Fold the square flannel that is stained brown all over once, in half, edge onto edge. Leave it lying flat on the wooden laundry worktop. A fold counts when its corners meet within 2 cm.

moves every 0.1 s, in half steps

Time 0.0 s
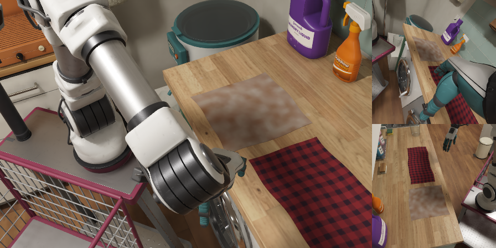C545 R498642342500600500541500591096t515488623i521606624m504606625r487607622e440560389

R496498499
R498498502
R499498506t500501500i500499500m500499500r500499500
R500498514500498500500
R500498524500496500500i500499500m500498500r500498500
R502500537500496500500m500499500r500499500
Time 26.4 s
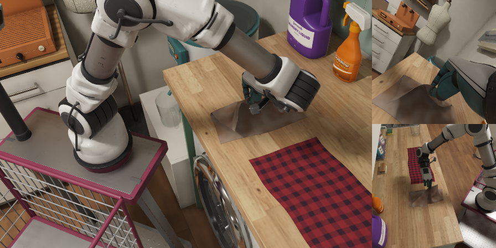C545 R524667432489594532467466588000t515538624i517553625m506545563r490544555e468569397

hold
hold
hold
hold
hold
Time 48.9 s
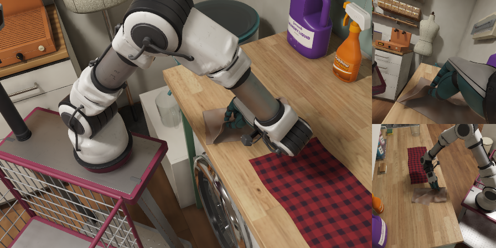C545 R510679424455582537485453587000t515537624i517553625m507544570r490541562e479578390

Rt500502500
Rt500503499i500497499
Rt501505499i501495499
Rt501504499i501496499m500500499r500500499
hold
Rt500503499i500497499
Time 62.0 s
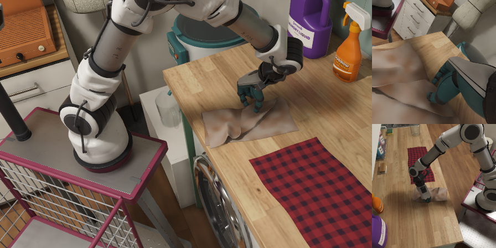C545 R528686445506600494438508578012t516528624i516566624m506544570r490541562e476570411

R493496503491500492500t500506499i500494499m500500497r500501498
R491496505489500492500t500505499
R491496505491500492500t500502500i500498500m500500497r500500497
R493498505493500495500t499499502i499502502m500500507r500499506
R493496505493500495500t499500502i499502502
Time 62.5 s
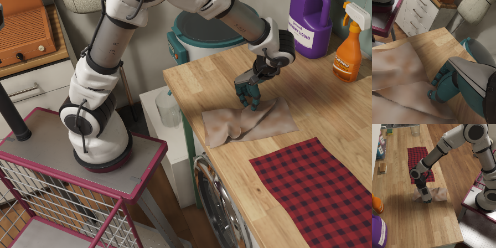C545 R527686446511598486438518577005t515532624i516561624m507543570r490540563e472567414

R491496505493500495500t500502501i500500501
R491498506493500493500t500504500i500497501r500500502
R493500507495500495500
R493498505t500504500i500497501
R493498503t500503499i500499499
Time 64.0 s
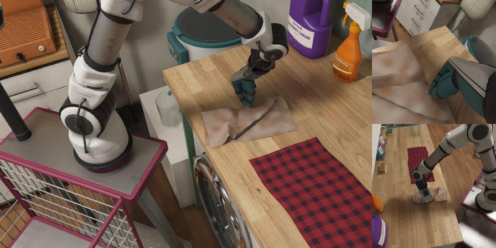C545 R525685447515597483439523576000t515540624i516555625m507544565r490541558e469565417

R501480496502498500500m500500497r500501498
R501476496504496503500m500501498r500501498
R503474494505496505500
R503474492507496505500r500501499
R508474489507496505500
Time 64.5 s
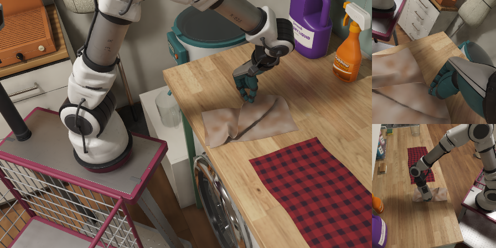C545 R526679446512598487436518575000t515540624i516555625m507545563r490543556e468565416

R510474488507494507500
R513476486508494510500
R513480486511496508500
R513482486509496508500
R512486488507496507500
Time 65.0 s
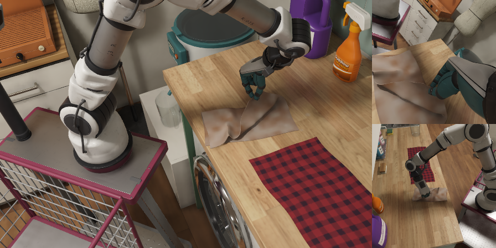C545 R530674443505600495432507573000t515540624i516555625m507545563r490543556e471567412

R510488490505494505500
R508490491506496503500
R501494496502496502500
hold
R498496500500500500500
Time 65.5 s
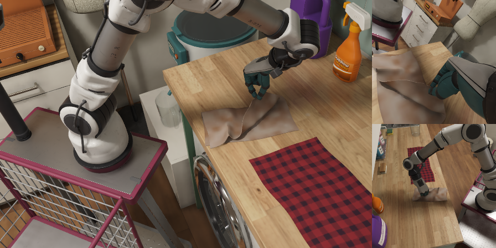C545 R531673442503600497429504571000t515540624i516555625m507545563r490543556e474569411

R498496498
hold
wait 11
R501496496502500502500
R505494493504500503500
R513492486505498505500
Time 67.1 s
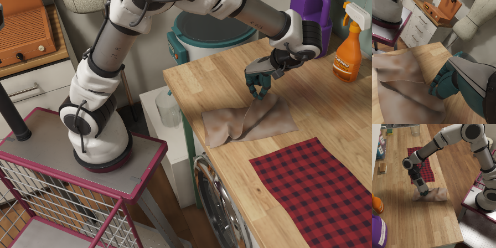C545 R532673441502600499430502571000t515540624i516555625m507545563r490543556e475570410

R517490483509496508500
R522492478510496510500
R525496474510494512500
R527502472512494512500
R529506473512496512500
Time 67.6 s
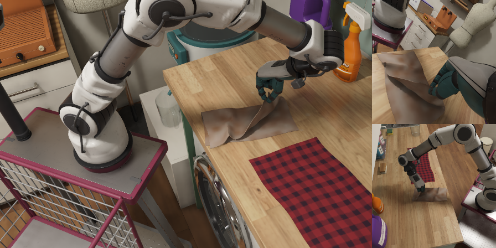C545 R538672436493599507427489568000t515540624i516555625m507545563r490543556e483577405

R527512472512496512500
R525516476510494512500
R522520480508494512500
R519522483508496510500
R515520486507498507500
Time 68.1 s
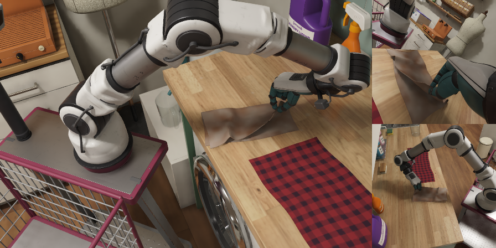C545 R545677431482597516426476563000t515540624i516555625m507545563r490543556e494588400

R510516490505500505500
R505510493
R501504496
R498500498
hold
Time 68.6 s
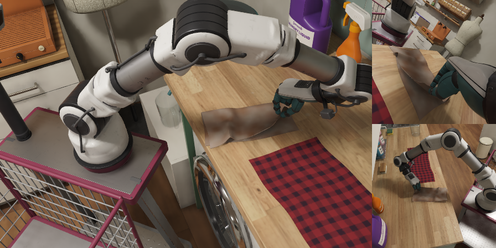C545 R546680430479596518427472562000t515540624i516555625m507545563r490543556e497592398

hold
hold
R500498498
R503500494
R503504492
R503506492
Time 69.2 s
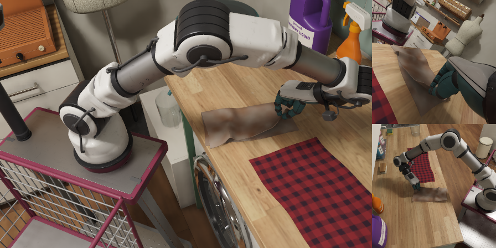C545 R547681429479596518427472562000t515540624i516555625m507545563r490543556e498593398

R503506492
R503504494
R503502494
hold
R498498498
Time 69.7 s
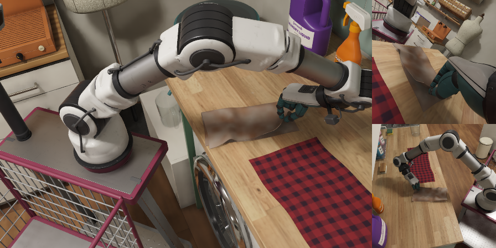C545 R549683428479596518427473562000t515540624i516555625m507545563r490543556e499595397

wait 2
R498496498t501506498i501494498m500500501r500500501
R498494498t500500499i500500499m500500503r500499504
R498492498t500492500i499507500m500497507r500499505
R498492500t500492501i499507501m499499509r500497507
R498490500498500498500t500485501i499514501m499499507r500498507
R498488500t500492500i499507500m500500504r500499505
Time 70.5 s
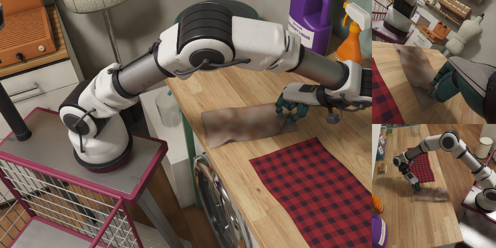C545 R549682427480596518427473563007t515531625i515563625m506543572r490540564e499595398

R498484498497502495500t500489500i500511500m500500502
R498480498497504495500t500496500i500504500
R498472498495506495500t500492500i500508500
R498466498495508493500
R498462498493512493500
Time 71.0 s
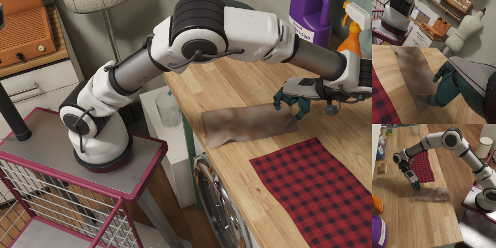C545 R549677427485598515428479566025t515519624i515575625m506543574r490540566e495590399

R496462497493514493500i500501500
R496464499493514493500
R496466501495514493500
R496474501495510495500
R496482499496506497500
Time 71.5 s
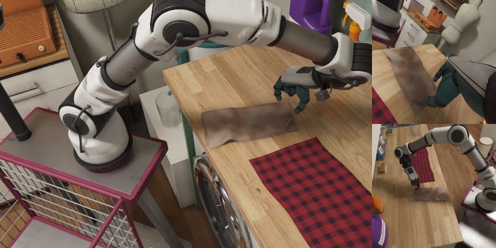C545 R549669427492599511436486575027t515517624i515576625m506543574r490540566e488582400

R498490500
R498492498498502498500
hold
R496496499500500500500
hold
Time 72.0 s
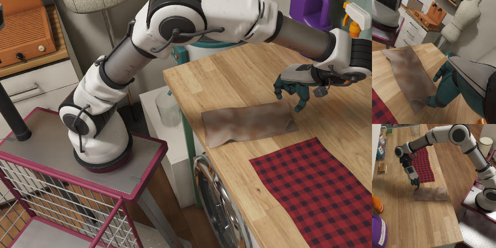C545 R549668427493599509437488576027t515517624i515576625m506543574r490540566e487581401

hold
hold
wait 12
R493500493496500497500
R490502486493500493500
R492506488490498490500
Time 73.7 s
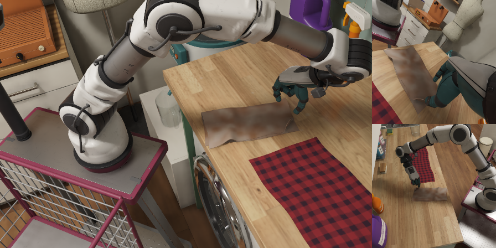C545 R549669425495600506436492577027t515517624i515576625m506543574r490540566e486580401

R499510496484496485500
R504516499481494482500
R504518499479492480500
R507520497479492480500
R505522497479494480500
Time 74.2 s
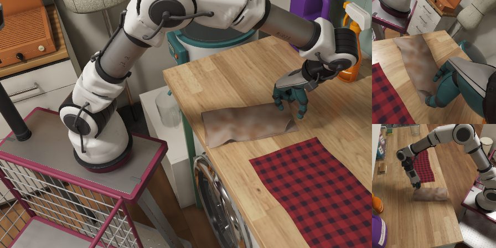C545 R551674424511599489432515572027t515517624i515576625m506543574r490540566e483576406

R507522495481494482500
R507518495484494485500
R507512493488496488500
R510508492492496490500
R512502490
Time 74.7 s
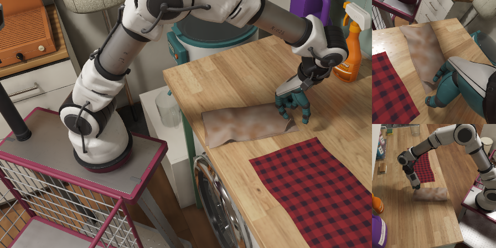C545 R554679422522595479432530567027t515517624i515576625m506543574r490540566e482574410

R513500486
R513500486
R512502488
R510506492
R508508491
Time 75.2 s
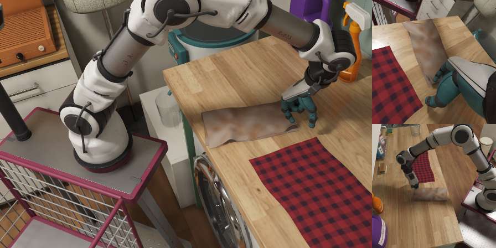C545 R558680420522595479432530567027t515517624i515576625m506543574r490540566e484577409

R505510493
R505510493
R501508496
R498506498
R498504498
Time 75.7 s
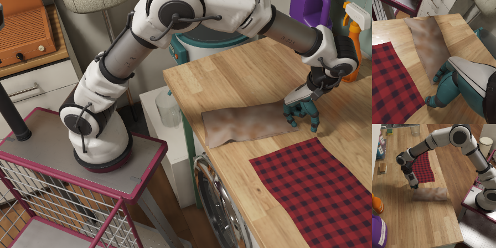C545 R559683419522595479432531567027t515517624i515576625m506543574r490540566e486579408

R498502498
hold
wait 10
R498494500
R498488500
R498480498500502500500
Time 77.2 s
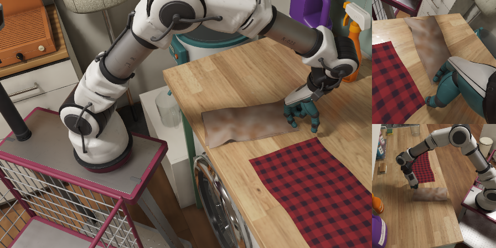C545 R559683418522595479432530567027t515517624i515576625m506543574r490540566e487579408

R496474497502504502500
R497468495507508505500
R497464495511512508500
R497460495512516510500
R494458499514518513500
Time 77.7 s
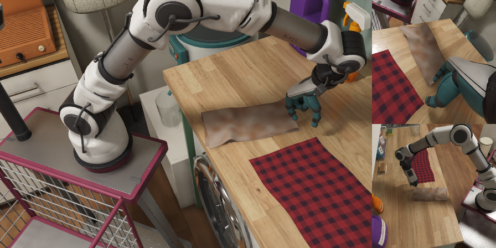C545 R559676418515597483436523574027t515517624i515576625m506543574r490540566e485578406

R490462498514520511500
R488466498513520508500
R490474498509514506500
R492480499505508505500
hold
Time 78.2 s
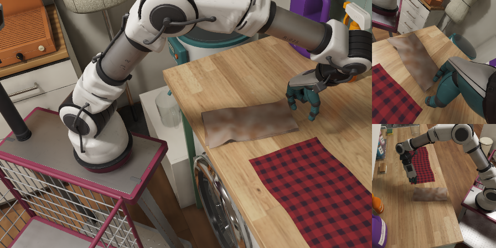C545 R557669418506599491446511583027t515517624i515576625m506543574r490540566e484577403

hold
R498496500
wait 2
R494496499
R490496500
R483494503
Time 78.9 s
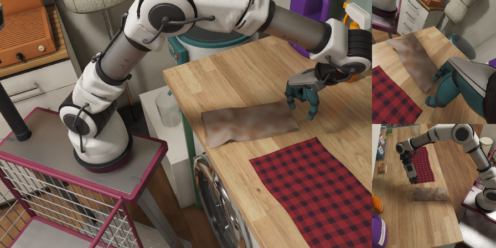C545 R556668418506599491446511584027t515517624i515576625m506543574r490540566e483577403

R477494504498500498500
R470492507
R466492508496502497500
R460492509
R453494512496502497500
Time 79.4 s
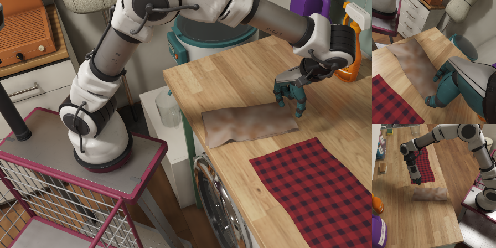C545 R548667421508599489447513584027t515517624i515576625m506543574r490540566e477572405

R447494513496502497500
R445494514494502497500
R443496514494502497500
R438498515494502497500
R436500517496502497500
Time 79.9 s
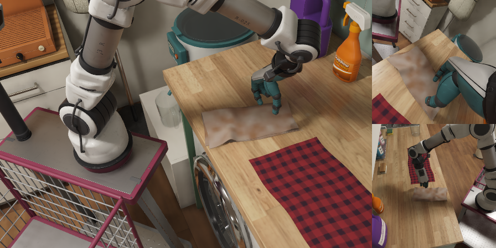C545 R534667424510598484449519584027t515517624i515576625m506543574r490540566e465564410

R434502517496502497500
R434504517494502497500
R434506517494502497500
R434506519494502497500
R436508515494502497500
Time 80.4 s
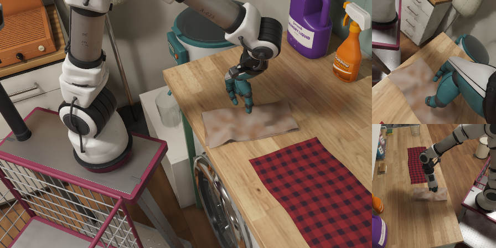C545 R517669429513597479452524584027t515517624i515576625m506543574r490540566e452558415

R439510513494502497500
R443510512496502497500
R447510513496502497500
R451510512
R457510511496500499500
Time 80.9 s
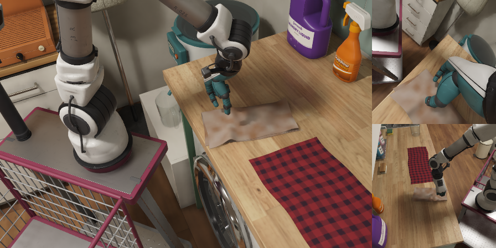C545 R504673433514596475453529584027t515517624i515576625m506543574r490540566e441554420

R462510509496500499500
R468508509
R473506505498502498500
R481508503
R487510502
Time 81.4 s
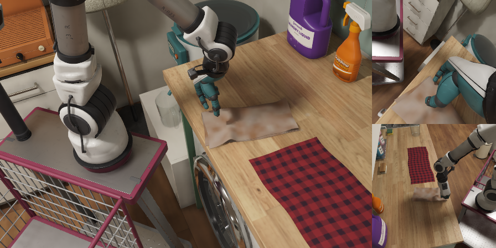C545 R498676434515595473454531583027t515517624i515576625m506543574r490540566e437553422

R494512501
R498512500
R498510500
R498506502
R497504504
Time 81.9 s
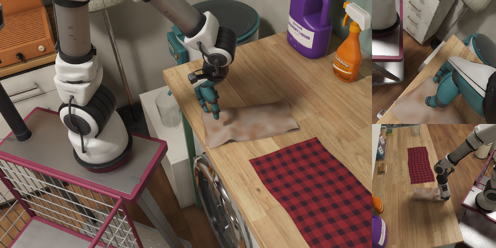C545 R498679435515595473454531583027t515517624i515576625m506543574r490540566e439554421

R497504506
R495506507
R494506509
R494506509
R497506508
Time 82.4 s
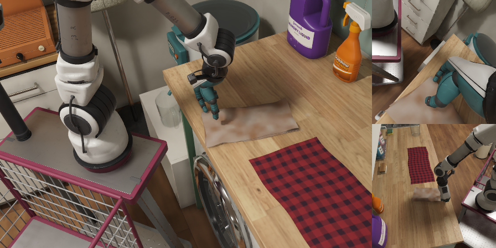C545 R497681437515595473454531583027t515517624i515576625m506543574r490540566e441554421

R497508506
R497508506
R497506504
R498504502
hold
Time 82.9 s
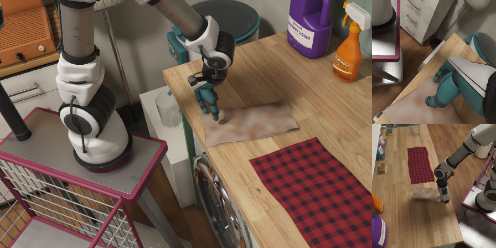C545 R497684438515595473454531583027t515517624i515576625m506543574r490540566e443555421

R496500499
hold
R498498500
R498498500
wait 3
R498492500
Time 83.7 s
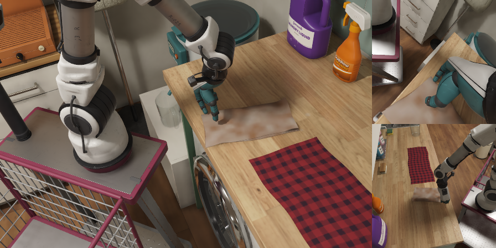C545 R497684438515595473454531583027t515517624i515576625m506543574r490540566e443555421

R498488500
R498480500
R500474498
R505470497
R511468496
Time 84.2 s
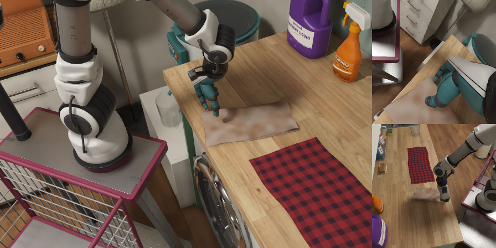C545 R498679438515595473454531583027t515517624i515576625m506543574r490540566e440554422

R521468496
R534470492
R546476490
R561480487
R572488484
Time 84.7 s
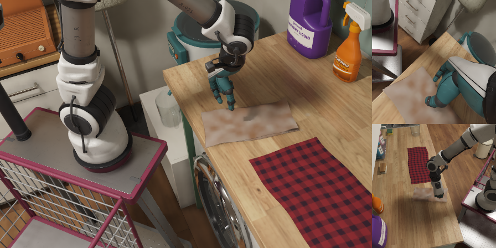C545 R510673436515595473454531583027t515517624i515576625m506543574r490540566e444555421

R580494482e568522473
R587500481
R587502481
R586508485
R580512486
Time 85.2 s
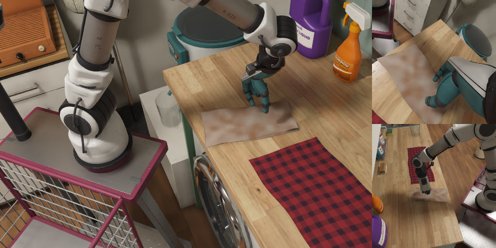C545 R533674432515595473454531583027t515517624i515576625m506543574r490540566e462562415

R567516488
R553518487
R536520490
R525522494
R513522496
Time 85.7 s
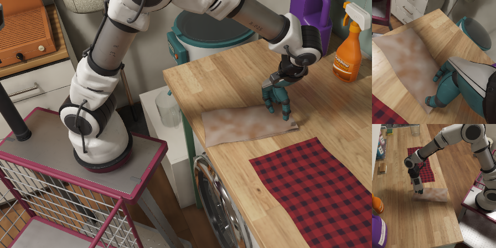C545 R545680429515595473454531583027t515517624i515576625m506543574r490540566e474569412

R503518496
R498514498
R498510500
R498508500
R496504499
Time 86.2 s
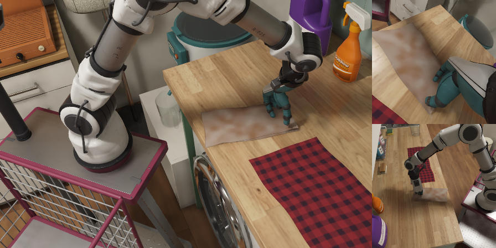C545 R545684429515595473454531583027t515517624i515576625m506543574r490540566e476570412

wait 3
R498498498
R498500498
hold
R498500500
R500500500i499501501
R502500500
R506500501
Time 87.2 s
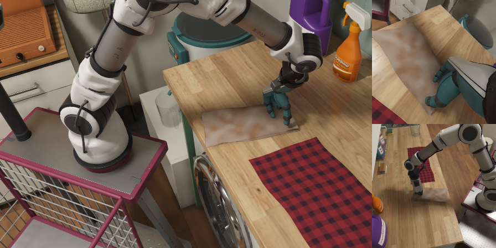C545 R545684429515595473454531583027t515517624i515575625m506543574r490540566e477571412

R508500501
R510500502i500503500
R510500502
R511500504i500504500
R512500502
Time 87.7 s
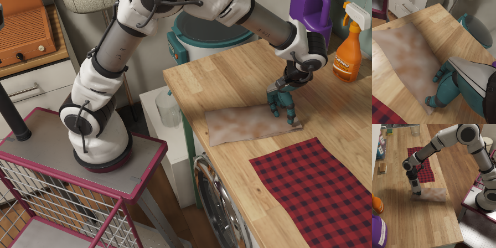C545 R548684430515595473454531583027t515517624i515575625m506543574r490540566e479572412

R510500502
R508500501i499504501
R506500501
R504500501
R502500498i499504500
